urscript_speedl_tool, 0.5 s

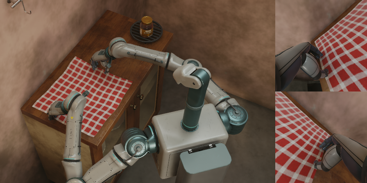R -166 1435 1251, 0 100 0, -89 0 46, 50, tips 15 15 122, 21 80 123, 4 80 123, -12 81 119, -27 82 106. L -317 1435 969, 0 100 0, 89 0 -46, 50, tips 15 -15 122, 21 -80 123, 4 -80 123, -12 -81 120, -28 -83 106. Camera 2358, 1 79 61, 100 -1 0

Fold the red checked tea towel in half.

speedl(in_tool([0.001, -0.001, 0.021, 0.00, 0.00, 0.00]), a=5) # right
rq_move(118) # right
set_thumb([0.000, 0.000, 0.000]) # right
set_index([0.000, 0.000, 0.000]) # right
set_middle([0.000, 0.000, 0.000]) # right
set_ring([0.000, 0.000, 0.000]) # right
set_little([0.000, 0.000, 0.000]) # right
speedl(in_tool([-0.001, 0.001, 0.021, 0.00, 0.00, 0.00]), a=5) # left
rq_move(119) # left
set_thumb([0.000, 0.000, 0.000]) # left
set_index([0.000, 0.000, 0.000]) # left
set_middle([0.000, 0.000, 0.000]) # left
set_ring([0.000, 0.000, 0.000]) # left
set_little([0.000, 0.000, 0.000]) # left
